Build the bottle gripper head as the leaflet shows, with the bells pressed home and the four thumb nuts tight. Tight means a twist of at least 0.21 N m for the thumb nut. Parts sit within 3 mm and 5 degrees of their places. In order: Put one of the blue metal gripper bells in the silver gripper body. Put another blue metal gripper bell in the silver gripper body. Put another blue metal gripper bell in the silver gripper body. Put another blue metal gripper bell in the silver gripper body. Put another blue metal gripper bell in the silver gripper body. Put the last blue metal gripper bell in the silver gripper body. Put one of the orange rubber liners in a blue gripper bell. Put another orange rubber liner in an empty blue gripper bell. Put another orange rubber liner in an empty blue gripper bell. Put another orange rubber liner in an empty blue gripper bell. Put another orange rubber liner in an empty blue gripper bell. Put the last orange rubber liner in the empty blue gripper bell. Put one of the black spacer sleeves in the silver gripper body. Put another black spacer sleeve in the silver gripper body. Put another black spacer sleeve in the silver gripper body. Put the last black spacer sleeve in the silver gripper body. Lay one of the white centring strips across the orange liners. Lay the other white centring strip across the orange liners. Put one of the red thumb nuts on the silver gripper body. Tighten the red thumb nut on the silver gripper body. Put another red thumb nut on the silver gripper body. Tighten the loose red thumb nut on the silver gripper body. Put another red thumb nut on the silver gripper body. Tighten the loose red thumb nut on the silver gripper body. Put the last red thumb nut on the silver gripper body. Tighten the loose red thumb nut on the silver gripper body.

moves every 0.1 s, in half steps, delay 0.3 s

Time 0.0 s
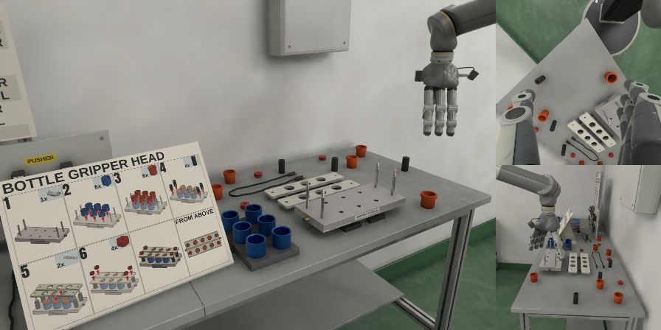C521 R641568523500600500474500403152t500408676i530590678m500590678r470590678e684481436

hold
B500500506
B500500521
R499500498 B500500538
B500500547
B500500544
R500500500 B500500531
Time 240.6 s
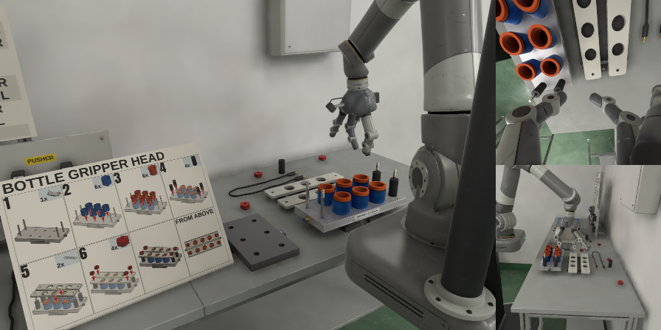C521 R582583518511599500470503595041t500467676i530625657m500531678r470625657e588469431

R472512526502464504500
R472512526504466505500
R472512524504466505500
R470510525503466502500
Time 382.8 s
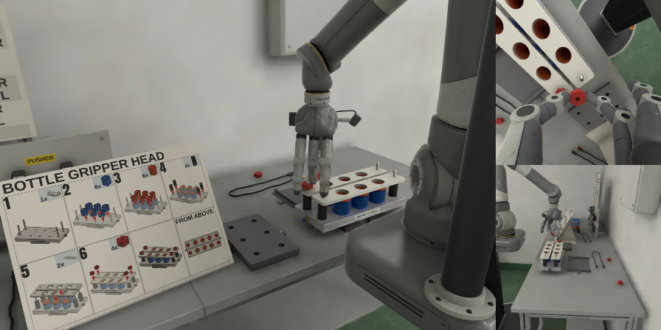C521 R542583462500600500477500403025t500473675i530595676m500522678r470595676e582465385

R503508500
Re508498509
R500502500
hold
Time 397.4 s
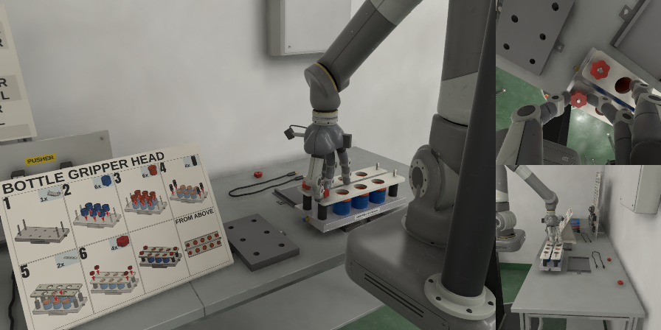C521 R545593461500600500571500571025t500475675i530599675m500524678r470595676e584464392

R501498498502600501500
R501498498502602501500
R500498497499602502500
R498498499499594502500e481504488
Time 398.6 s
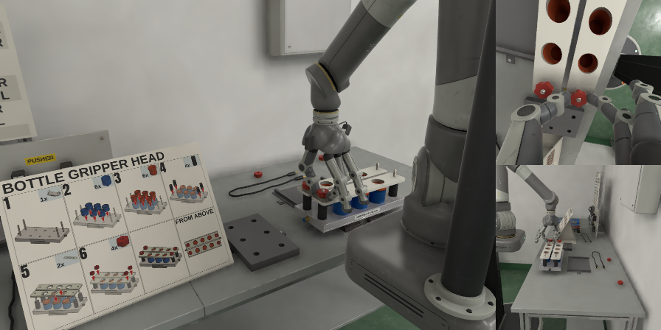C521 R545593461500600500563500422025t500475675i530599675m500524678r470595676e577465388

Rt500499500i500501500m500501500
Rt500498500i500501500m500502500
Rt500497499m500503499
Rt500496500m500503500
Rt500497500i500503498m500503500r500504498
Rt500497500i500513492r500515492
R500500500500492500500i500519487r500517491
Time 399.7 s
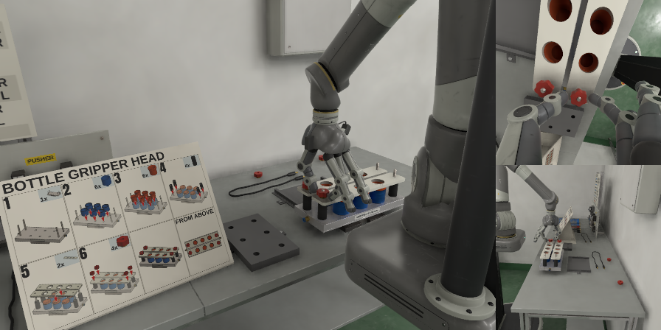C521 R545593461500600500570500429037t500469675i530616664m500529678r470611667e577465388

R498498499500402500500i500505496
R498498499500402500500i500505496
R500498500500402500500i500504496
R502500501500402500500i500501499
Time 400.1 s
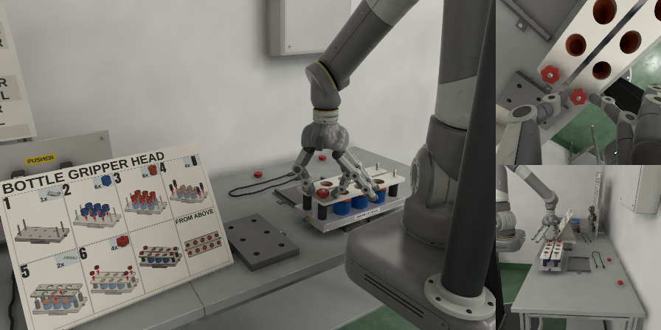C521 R545592461500600500598500478038t500468675i530620661m500530678r470623658e581465389

R502500501500400500500i500502498
R500500500500402500500
R500500500500402500500
R500500500498402499500
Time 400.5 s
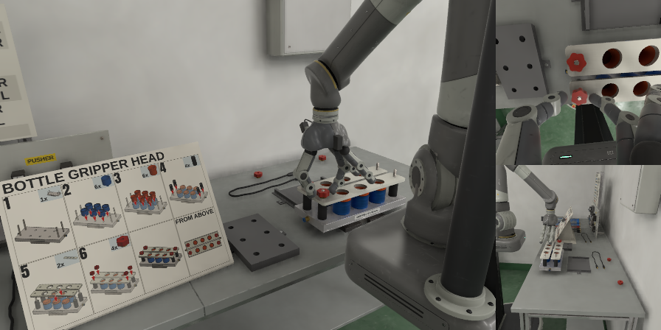C521 R545592461500600500586500551038t500468675i530622659m500530678r470624657e584464391

R500500500498402499500
R500500500500400500500
R501500498500402500500
R501498498500402500500
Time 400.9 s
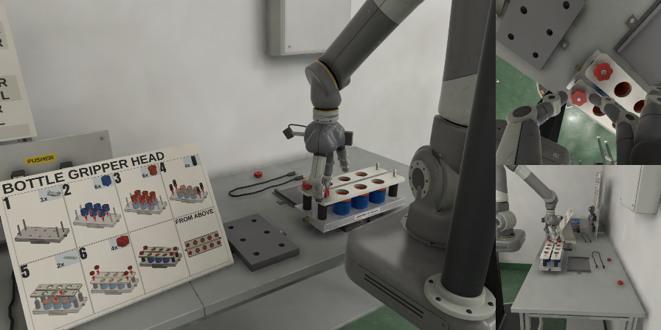C521 R545592461500600500527500596038t500468675i530623659m500530678r470624657e585464392

R500500500500402500500
R500500500500402500500
R500500500500400500500
R500500500500402500500
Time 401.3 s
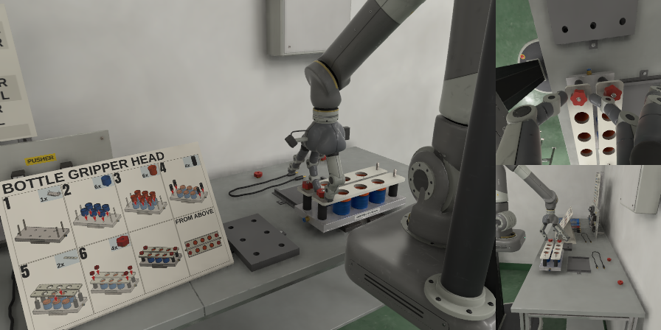C521 R545592461500600500444500583038t500468675i530623659m500530678r470624657e587464393

R502500501500402500500e499500502
R502500501498402499500
R500500500500402500500
R499500502500400500500
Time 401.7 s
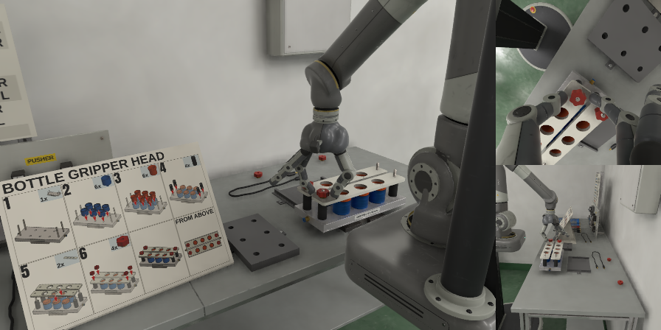C521 R545592461500600500405500531038t500468675i530623659m500530678r470624657e588464393

R502500501500402500500
R502502501500402500500
R500504500500402500500
R500504500500410500500
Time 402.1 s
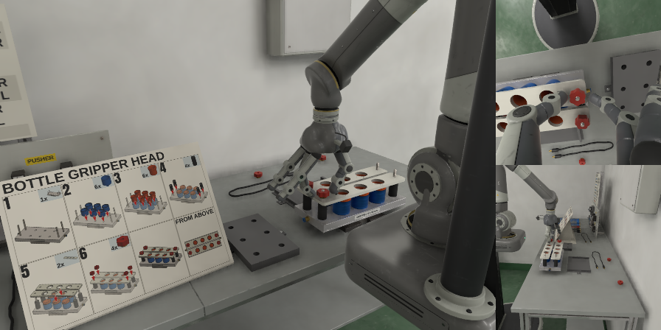C521 R545592461500600500410500456038t500468675i530623659m500530678r470624657e589464395

R500502500500428500500
R500502500500452500500
R500500500500478500500
R500500500
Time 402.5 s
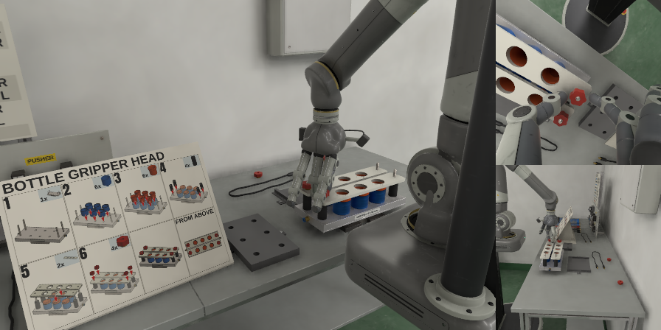C521 R545592461500600500460500408038t500468675i530623659m500530678r470624657e590464396

hold
Rt500504500i500502498m500495500
hold
Rm500495500
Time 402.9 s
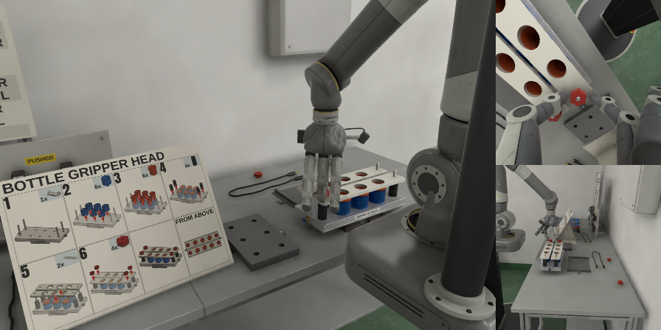C521 R545593461500600500475500403038t500468675i530623659m500530678r470624657e590464396

Rt500504500m500495500
Rt500504500m500495500
Rt500501500m500498499
Rt500504499i500501499m500492497r500497502
Rt500508497i500497502m500486494r500493506
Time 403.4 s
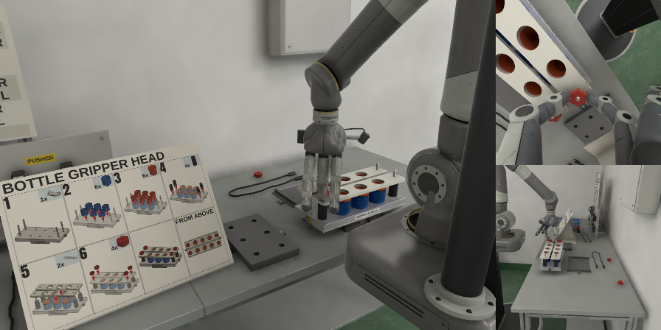C521 R545593461500600500475500403028t500473676i530622660m500524678r470624657e590464396

Rt500511497i500493505m500483494r500492506
Ri500492506r500492506
Rt500510497i500495503m500483495r500492506
Ri500498501r500492505
Rm500483494r500492505
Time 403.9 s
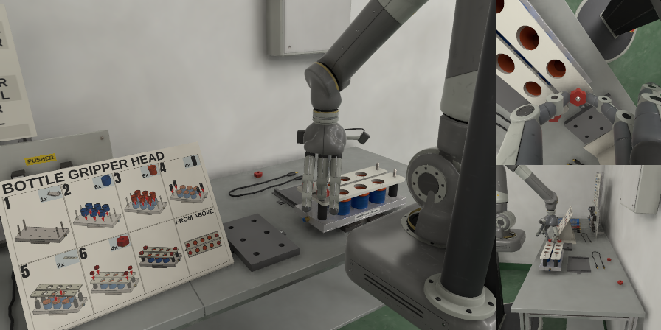C521 R545593461500600500475500403025t500474675i530611668m500523677r470616664e590464396

R500500500500508500500i500503498r500492505
R500500500500530500500r500492505
R500500500500554500500r500492505
R501500498500576500500r500492504
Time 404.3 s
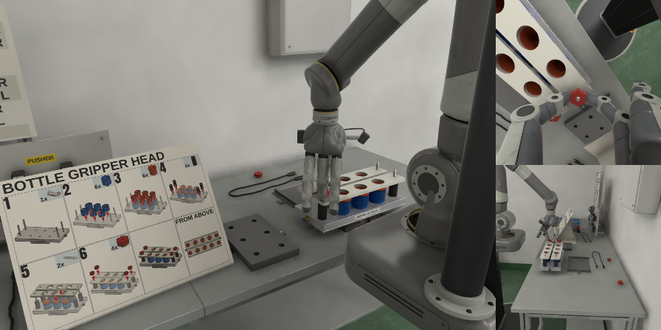C521 R545593461500600500472500404025t500474675i530604673m500522678r470606670e590464396

R501500498500592500500
R501500498500596500500
R501500498500596500500i500503498r500498501
R502500497500598500500
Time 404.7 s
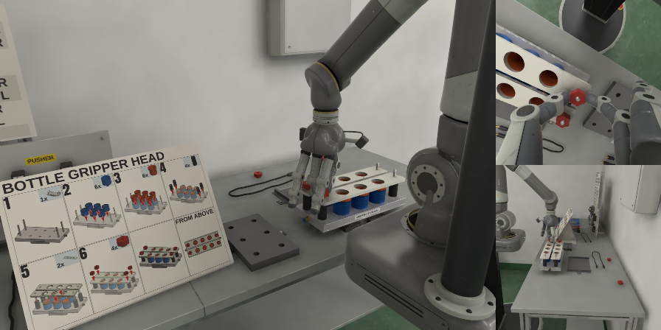C521 R545593461500600500426500432025t500474675i530605672m500522678r470597675e589464396

R502500497500598500500
R501500496498596499500
R501500496498596499500
R501500496500596500500e490500490
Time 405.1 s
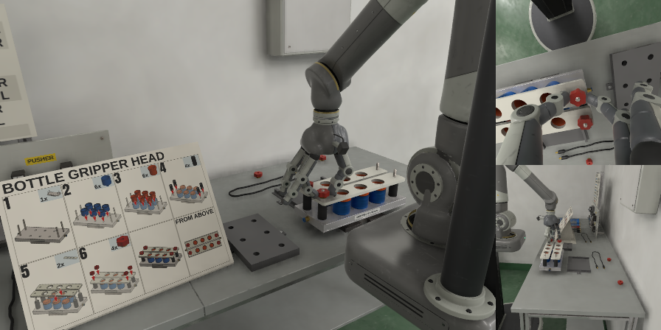C521 R545593461500600500400500501025t500474675i530605672m500522678r470595676e589464395

R501500496500596500500
R501500496500596500500
R498498496500596500500
R499498494500598500500
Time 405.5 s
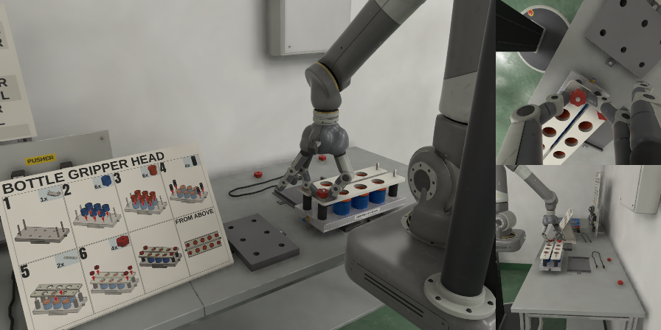C521 R545593461500600500427500568025t500474675i530605672m500523678r470595676e587464394

R498500496500598500500
R498500496500596500500
R498498496499596502500
R495500496499596502500
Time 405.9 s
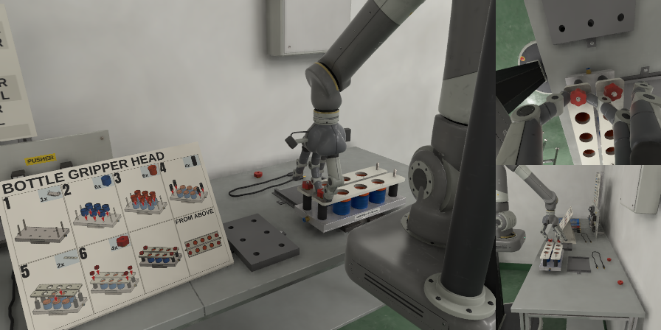C521 R545593461500600500493500600025t500474675i530605672m500523678r470595676e586464393

R497500498500598500500
R496498499500600500500
R496498499500600500500e487502490
R496498499500600500500
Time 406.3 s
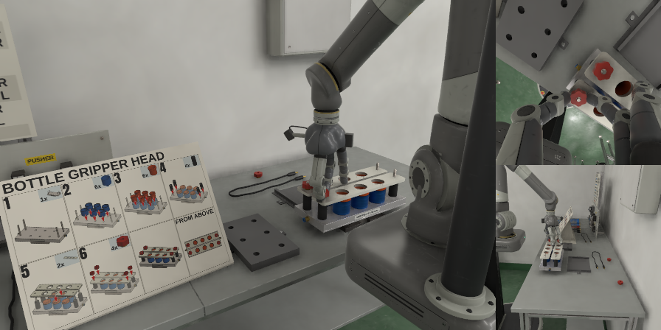C521 R545593461500600500562500578025t500475675i530605672m500523678r470595676e584464392

R496498499500602500500
R497498500500602500500
R497500500502600501500
R497500500502600501500
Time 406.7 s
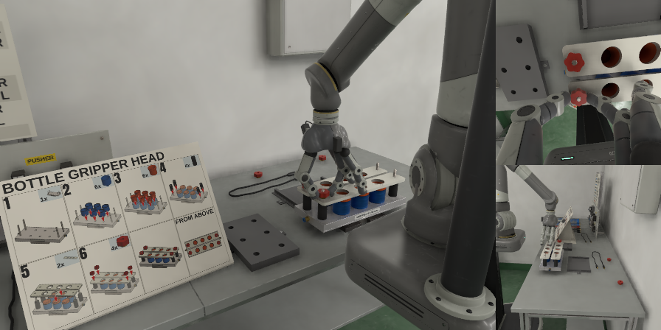C521 R545593460500600500599500512025t500475675i530605672m500523678r470595676e582465391

R498498499500594500500
R497498500500574500500
R499498502500550500500e485502491
R500498500500524500500
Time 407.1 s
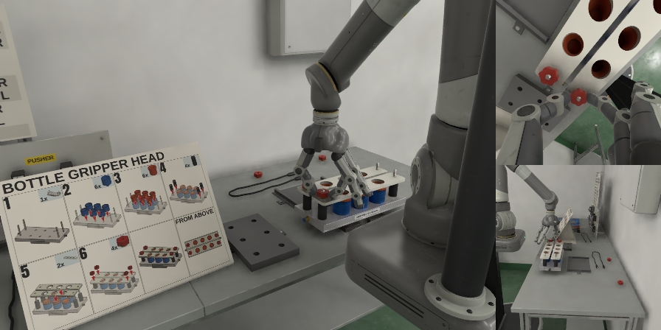C521 R545593460500600500581500441025t500475675i530605672m500523678r470595676e580465389

hold
hold
Rt500508497m500485495
Rt500503499i500501499m500494498
